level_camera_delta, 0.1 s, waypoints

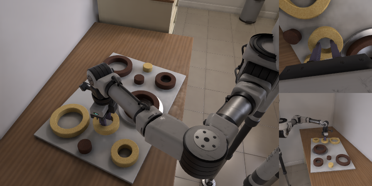R -103 666 498, 0 100 0, 33 0 94, 29. Base. Camera 732, 2 72 70, 100 -3 0

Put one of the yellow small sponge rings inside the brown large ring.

R528474522500500500506 B500500500
